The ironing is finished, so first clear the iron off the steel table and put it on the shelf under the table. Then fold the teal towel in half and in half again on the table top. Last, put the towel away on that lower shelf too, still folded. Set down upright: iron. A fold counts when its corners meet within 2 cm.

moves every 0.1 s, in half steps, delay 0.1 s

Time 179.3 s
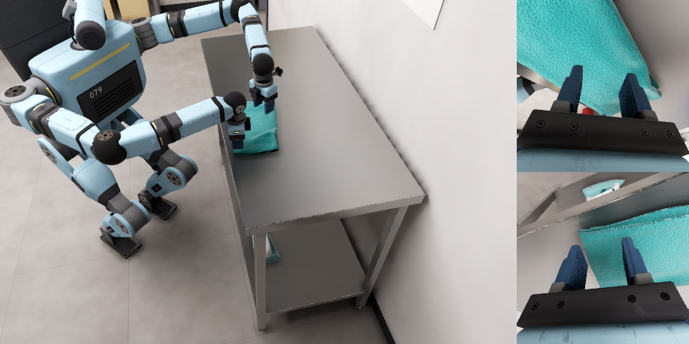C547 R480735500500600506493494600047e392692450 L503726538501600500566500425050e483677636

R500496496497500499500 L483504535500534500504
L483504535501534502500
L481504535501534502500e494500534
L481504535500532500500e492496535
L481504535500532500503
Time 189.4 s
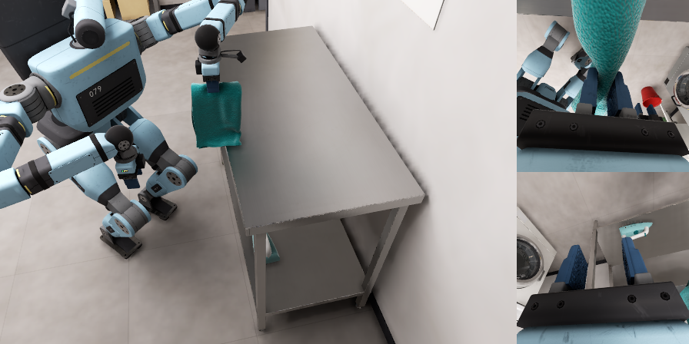C547 R399733453500600501493499600047e313693402 L460690515500600500507500400016e477656615

L443492432497500499500e479488428
L446500428e479494428
L451512428496500500500e478500431
L458530429494502501500e481508436
L467544429491502500500
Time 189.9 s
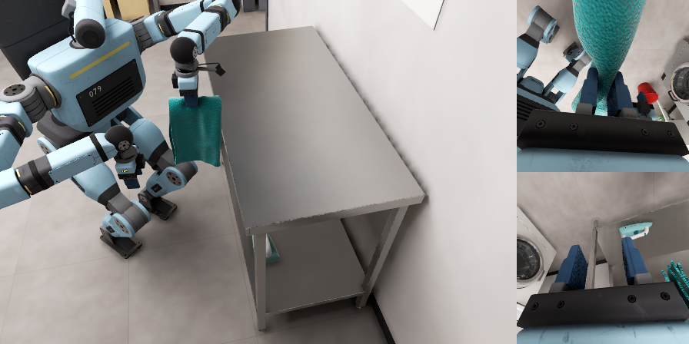C547 R399733453500600501493499600047e313693402 L445691495500600498507498400016e471653594

L476554434491504500500
R500500500 L482562438489504501500
L488568442488504499500e495536461
L491570444488504499500e494536463
L491570444487504500500e494540463
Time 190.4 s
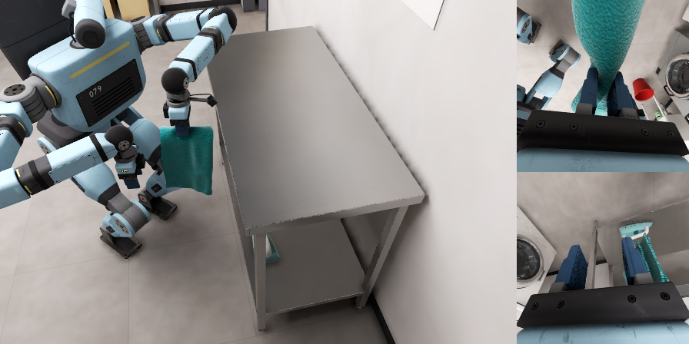C547 R399733453500600501493499600047e313693402 L439705479500600491504491400016e468661579

L491572444487504500500e494546463
L493572443488504499500e490546460
L491572444488504499500e487542462
L491572444487504500500e486542467
L492572446487506500500
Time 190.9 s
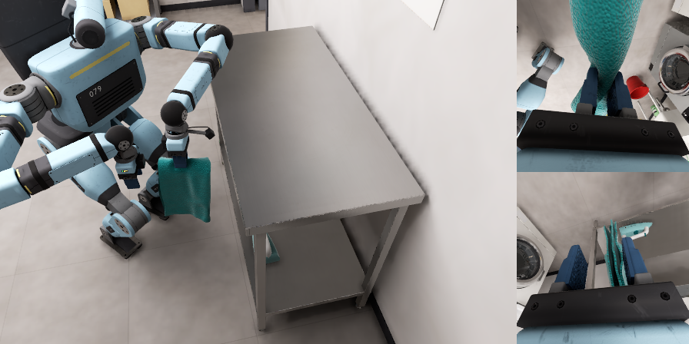C547 R399733453500600501493499600047e313693402 L437725463499598481500481402016e465673568

L494570445488506499500
L493572443488504499500
L491572444487504500500
L492570446487504500500e475546465
L493566448488504499500
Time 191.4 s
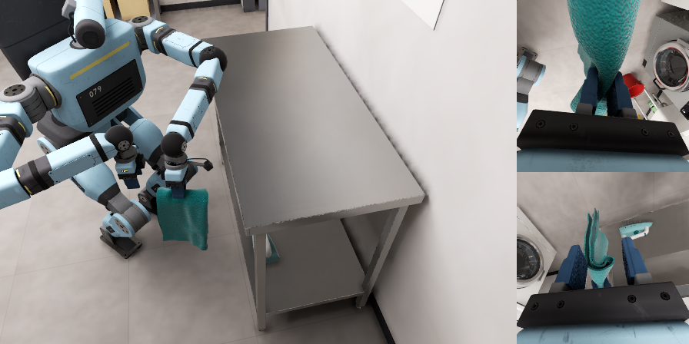C547 R399733453500600501493499600047e313693402 L434745447498596472496472404016e459688557

L492562451489504501500
L495552461491504500500
L497540470493504499500
L499520485495502498500
L500506496
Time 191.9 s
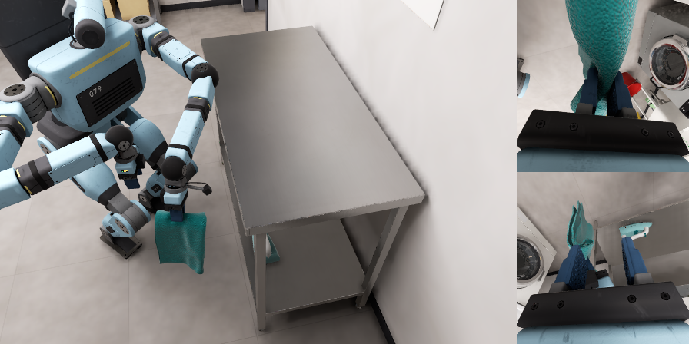C547 R399733453500600501493499600047e313693402 L432761435497594465493465407016e451699548

hold
hold
hold
hold
hold
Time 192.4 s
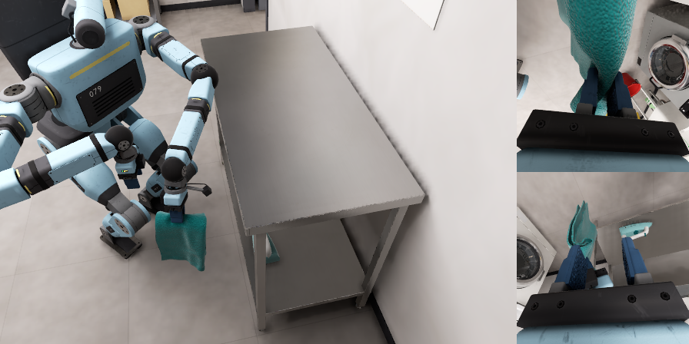C547 R399733453500600501493499600047e313693402 L432761435497594465493465407016e450700548

hold
hold
hold
hold
hold
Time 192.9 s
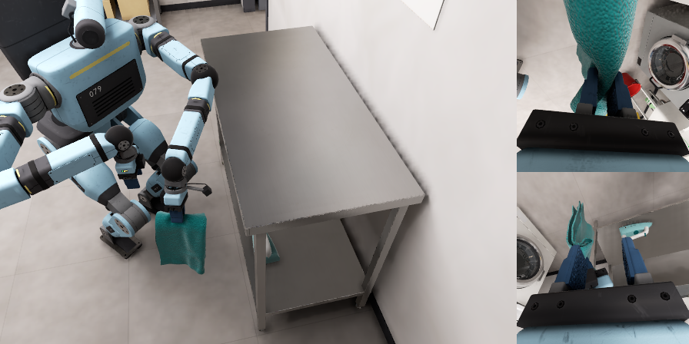C547 R399733453500600501493499600047e313693402 L432761435497594465493465407016e450700548

hold
hold
hold
L500498500496502500500
hold
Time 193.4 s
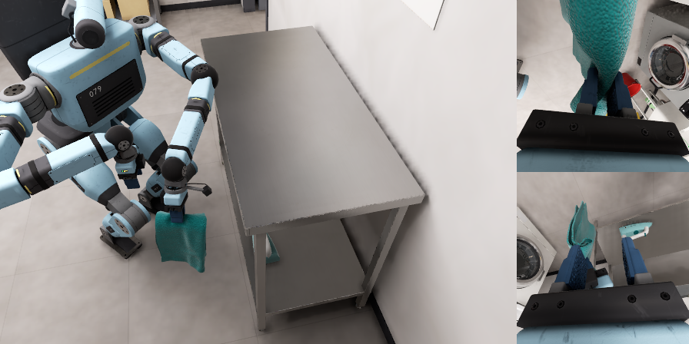C547 R399733453500600501493499600047e313693402 L432761435497593464493464407016e450700548

L500500500498500501500
hold
hold
hold
hold
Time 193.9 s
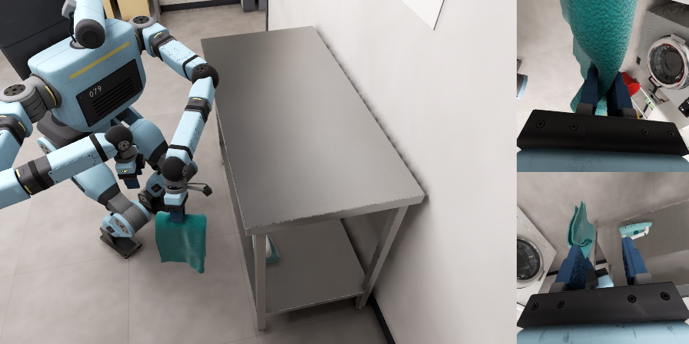C547 R399733453500600501493499600047e313693402 L432761435497593464493464407016e451700548

hold
hold
hold
hold
hold
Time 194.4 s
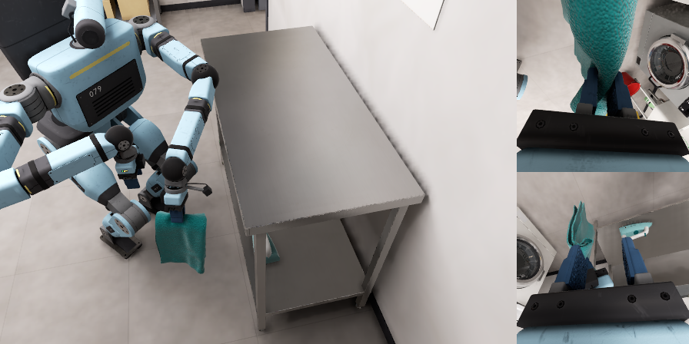C547 R399733453500600501493499600047e313693402 L432761435497593464493464407016e451700548

hold
hold
hold
hold
hold
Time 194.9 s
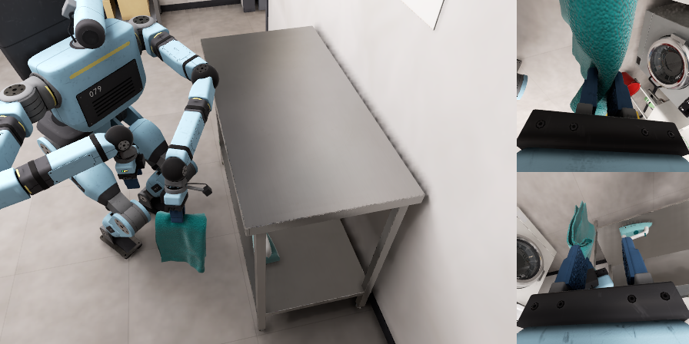C547 R399733453500600501493499600047e313693402 L432761435497593464493464407016e451700548

hold
hold
hold
hold
hold
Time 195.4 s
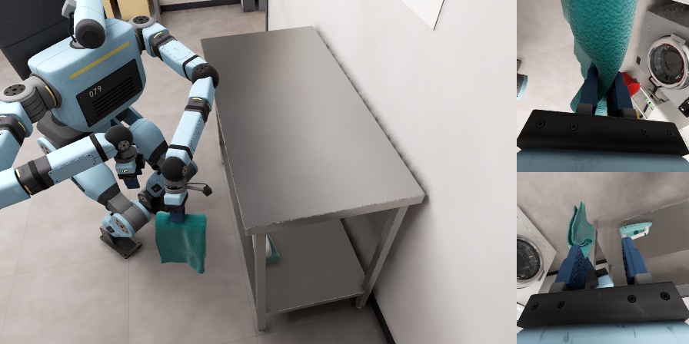C547 R399733453500600501493499600047e313693402 L432761435497593464493464407016e451700548

Le504532503
Le502564508
Le497574508
Le492572506
Le484574503
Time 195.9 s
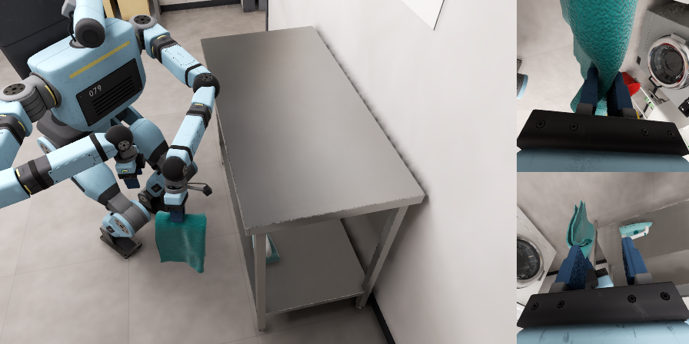C547 R399733453500600501493499600047e313693402 L432761435497593464493464407016e451711550

L499500498e478570501
Le465592501
Le464576499
Le460560495
Le455558493
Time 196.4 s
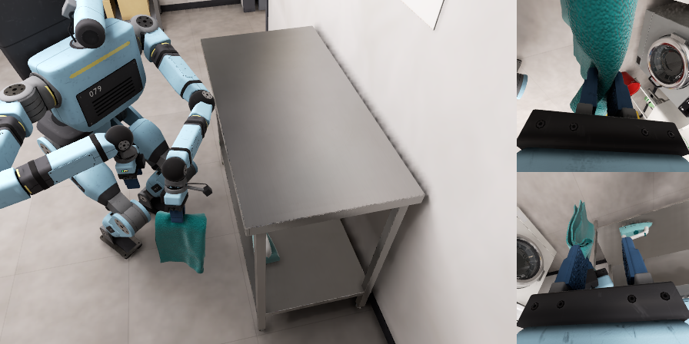C547 R399733453500600501493499600047e313693402 L432761435497593464493464407016e444730550

Le455558493
hold
hold
L500498500
hold
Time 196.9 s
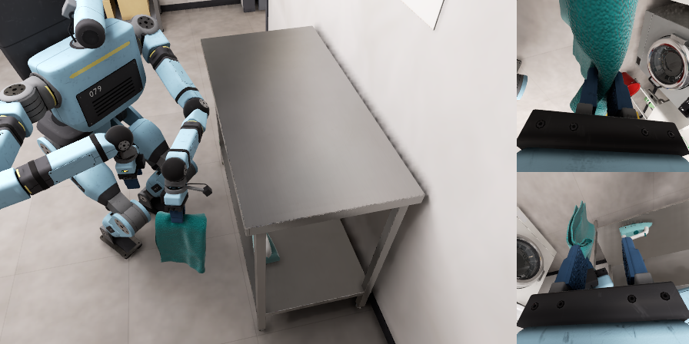C547 R399733453500600501493499600047e313693402 L432761435497593464493464407016e438738549

hold
hold
hold
hold
hold
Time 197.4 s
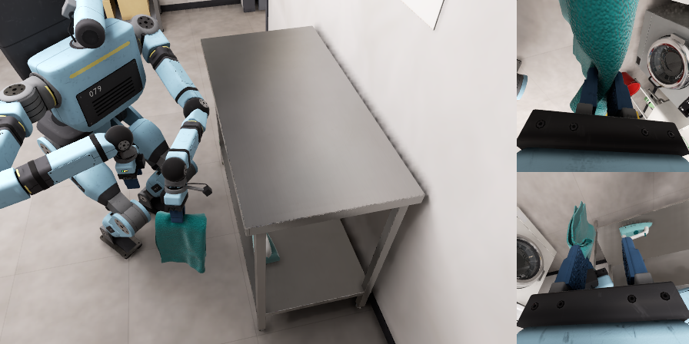C547 R399733453500600501493499600047e313693402 L432761435497593464493464407016e438738549

hold
hold
hold
hold
hold
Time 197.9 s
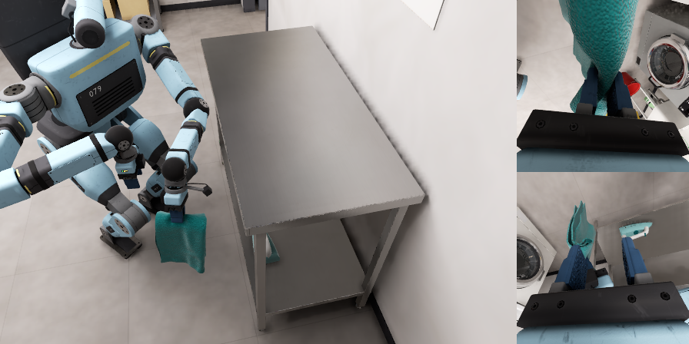C547 R399733453500600501493499600047e313693402 L432761435497593464493464407016e438738549

hold
hold
hold
hold
hold
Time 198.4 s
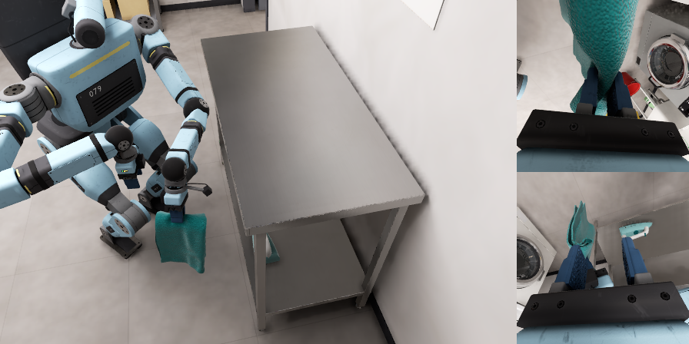C547 R399733453500600501493499600047e313693402 L432761435497593464493464407016e438738549

hold
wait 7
R500502500 L500502500
R500508500e502508499 L500508500e497512499
R500520500e502520499 L500520500e497524499
R500532500e502530499 L500530500e499532498
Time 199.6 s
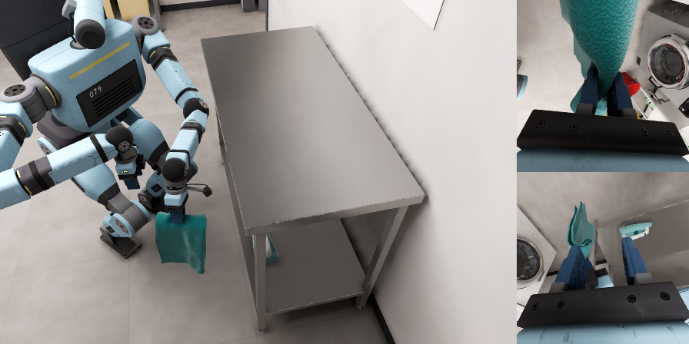C547 R399734453500600501493499600047e313694402 L432763435497593464493464407016e437739549

R500540500e500536500 L500540500e500536500
R500540500e500536500 L500540500e500536500
R500538500e500534500 L500536500e500536500
R500534500e500534500 L500532500e500534500
R500530500e500532500 L500532500e500532500
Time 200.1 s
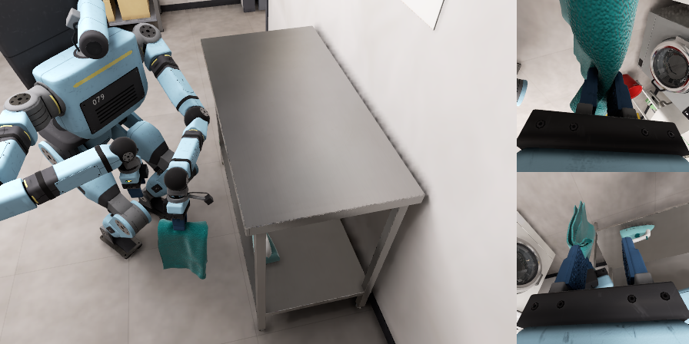C547 R399745453500600501493499600047e313703402 L432773435497593464493464407016e437749550

R500528500e500530500 L500528500e502530499
R500530500e500532500 L500530500e502532499
R500534500e500532500 L500532500e500534500
R500532500e500530500 L500530500e500532500
R500528500e500528500 L500526500e502530499
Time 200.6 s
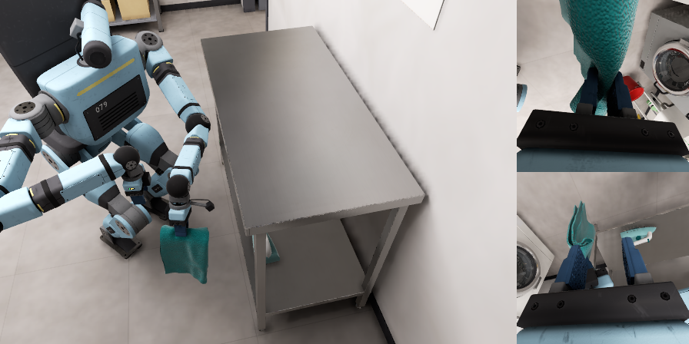C547 R399753453500600501493499600047e313712402 L432781435497593464493464407016e437757550

R498530501e500532500 L500530500e502532499
R500532500e500534500 L500534500e500534500
R500530500e502530499 L500530500e500532500
R500526500e502528499 L500524500e502530499
R500530500e502532499 L500530500e502532499
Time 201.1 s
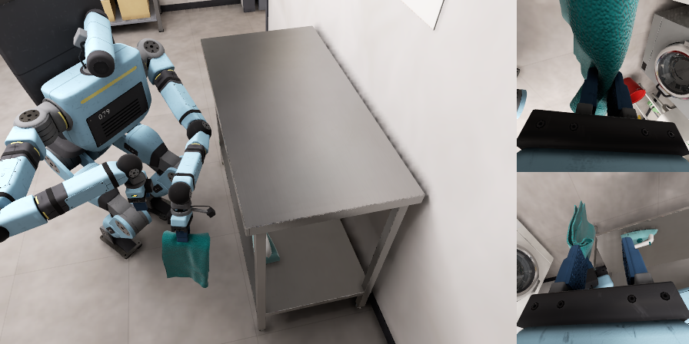C547 R399762453500600501493499600047e313721402 L432791435497593464493464407016e437766550

R500534500e502532499 L500532500e502534499
R500536500e500534500 L500534500e500536500
R500532500e500534500 L500532500e500534500
R500530500e500532500 L500532500e500532500
R500530500e500528500 L500528500e502530499
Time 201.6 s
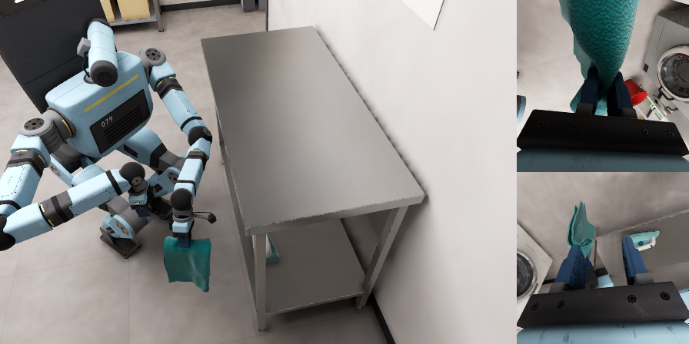C547 R399772453500600501493499600047e313730402 L432800435497593464493464407016e437775550

R500528500e500528500 L500526500e502530499
R500522500e502528499 L500522500e502528499
R500512500e502520499 L500512500e503520496
Le504510498
hold
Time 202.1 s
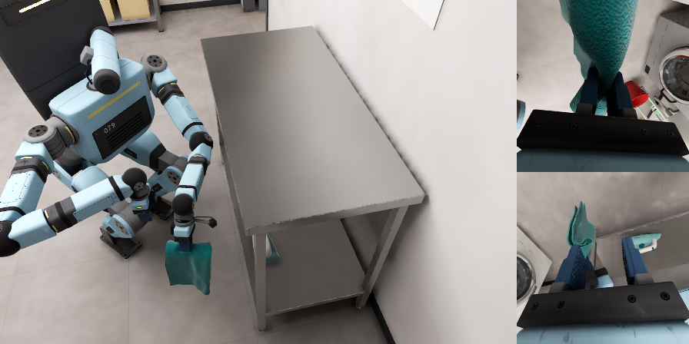C547 R399777453500600501493499600047e313737402 L432806435497593464493464407016e437783549

hold
hold
L502502504500500500500
L506506522501492502500
L510510544502484504500
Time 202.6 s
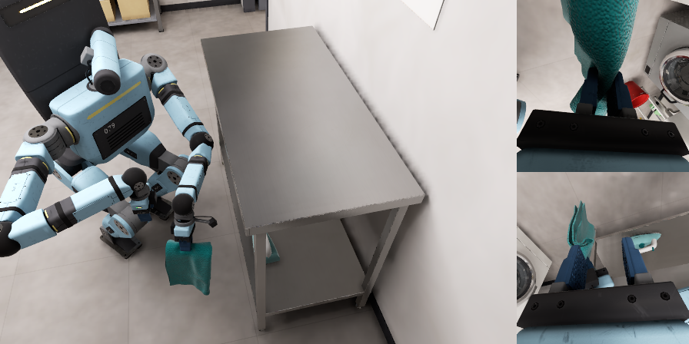C547 R399777453500600501493499600047e313738402 L432806436497593464494464407016e437783550

L516516563503478505500
L520522575505472506500
L522524585506468508500
L522524589506466508500
L523524591506464508500
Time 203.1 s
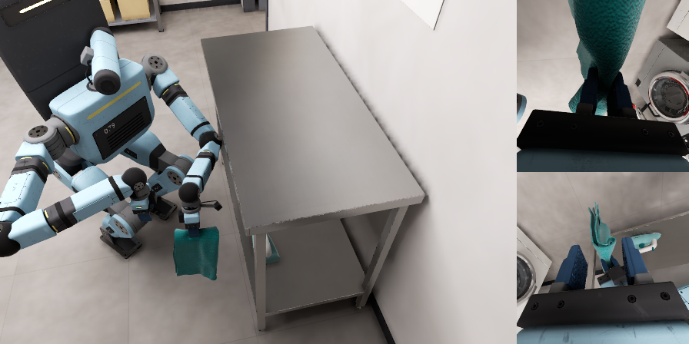C547 R399777453500600501493499600047e313738402 L437810453500594467516467407016e445794564

L523524591509464509500
L523524591509464509500
L523526591506464508500
L523526591506466508500
L523524591509464509500
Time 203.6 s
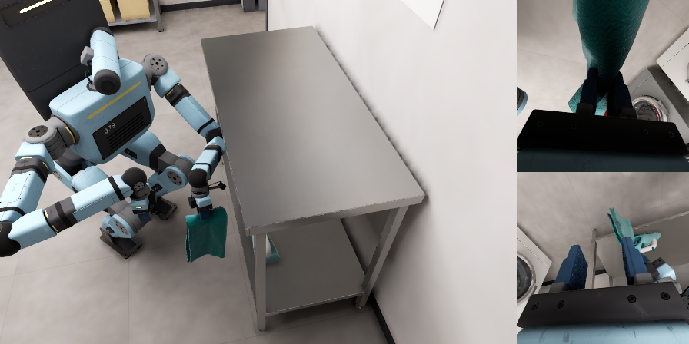C547 R399777453500600501493499600047e313738402 L443817478503596473547474416016e449807584

L523524591509464509500
L523524591506464508500e491536570
L522526589506464508500
L523526591509464509500
L523524591509464509500e514506582
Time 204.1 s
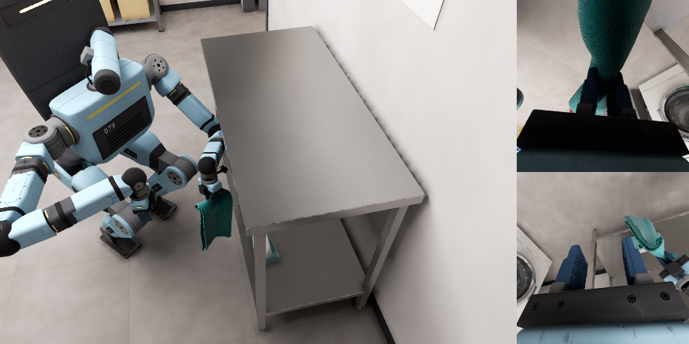C547 R399777453500600501493499600047e313738402 L449823503503598480573484434015e448817605

L521524592508464507500e521496587
L523524591506466508500e522488589
L522524589506466508500e512490587
L521524592507464510500
L521524592508464507500e498492585
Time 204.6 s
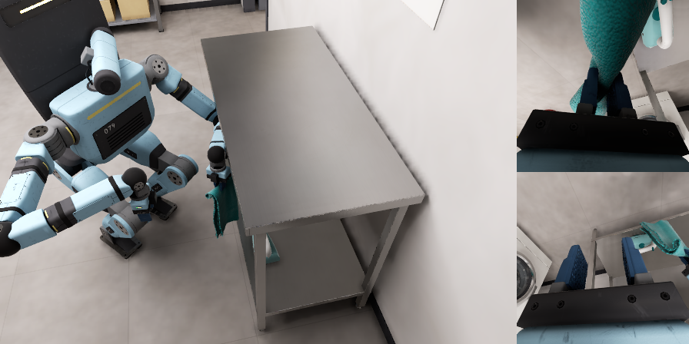C547 R399777453500600501493499600047e313738402 L455830528502599487591493460015e452816629

L522524589508464507500e506478588
L522522589506464508500e496482586
L523522591506466508500
L523524591506466508500
L533524588507466506500
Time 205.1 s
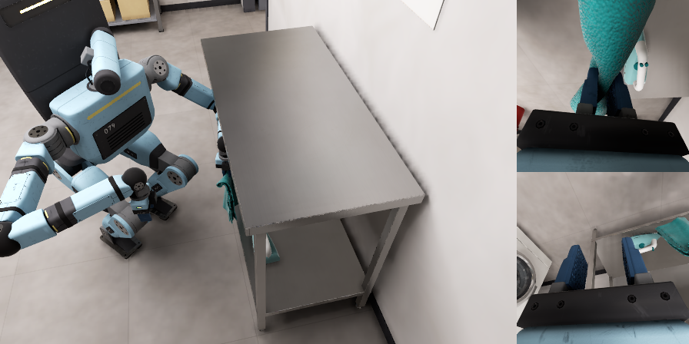C547 R399777453500600501493499600047e313738402 L462837556497600493600503495015e451813654

L543524586507468501500
L557522579507470497500
L571522571507474492500
L583520558508480485500
L590516546507486481500
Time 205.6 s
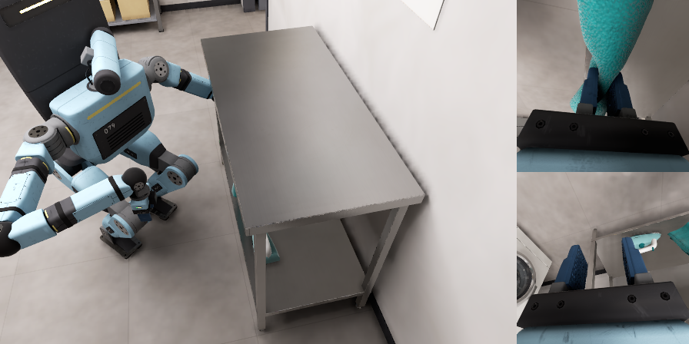C547 R399777453500600501493499600047e313738402 L475843577499600498598501520015e447807673

L598512535508492479500
L601512527507494477500
L603512522508496474500
L603510522508498474500e511502481
L603510522508498474500e508506479
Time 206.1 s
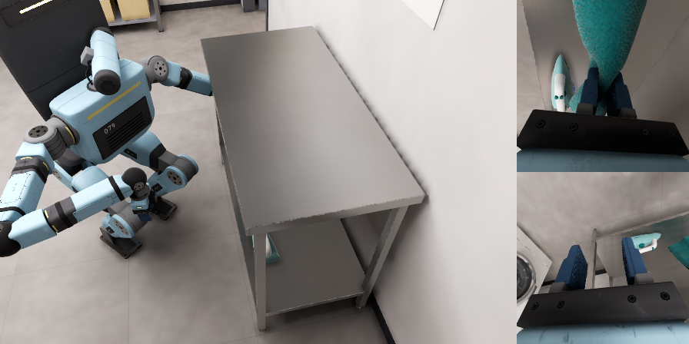C547 R399777453500600501493499600047e313738402 L505847587521598506594478527015e450802674

L603510522507498472500e512500479
L602508520507498472500e518494478
L602508520507498472500
L602508520507502472500
L603506518507506472500
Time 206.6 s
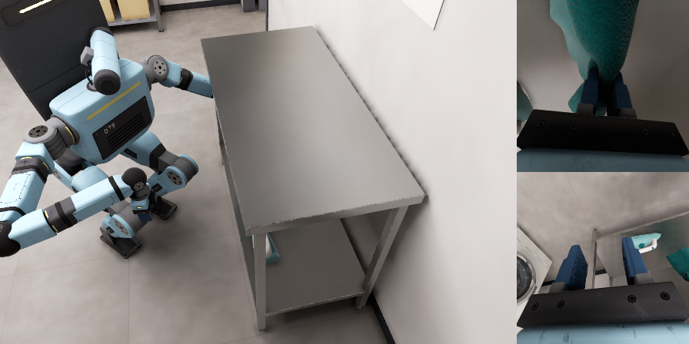C547 R399777453500600501493499600047e313738402 L531850593540591513587458527015e454802668

L603502513507510472500
L603502511507514472500
L595500510505516473500
L588498507503516474500
L571498506505514478500
